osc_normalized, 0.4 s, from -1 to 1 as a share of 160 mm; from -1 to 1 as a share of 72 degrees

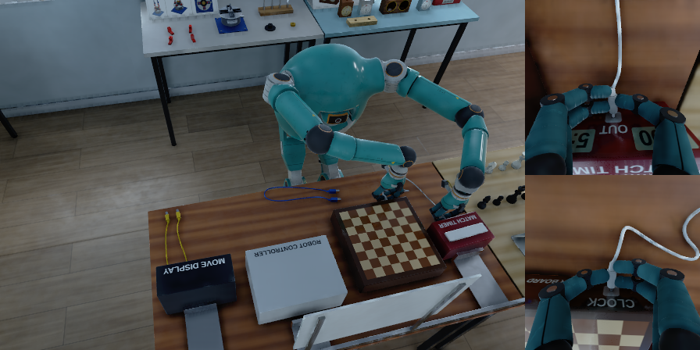R 484 94 29, 2 -2 -100, -8 100 -2, 4, tips 0 -12 129, 12 9 130, -12 9 131. L 612 266 28, 2 0 -100, 7 100 0, 4, tips 0 12 129, 12 -9 130, -12 -10 131. Base. Camera 1158 -575 1178, -60 16 -78, 23 97 2

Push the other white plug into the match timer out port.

[0.062, 0.003, 0.002, 0.000, 0.000, 0.000, 1.00, 0.000, 0.000, 0.000, 0.000, 0.000, 0.000, 0.000, 0.000, 0.000, 0.098, 0.006, 0.004, 0.000, 0.000, 0.000, 1.00, 0.000, 0.000, 0.000, 0.000, 0.000, 0.000, 0.000, 0.000, 0.000, -0.002, 0.001, 0.000]
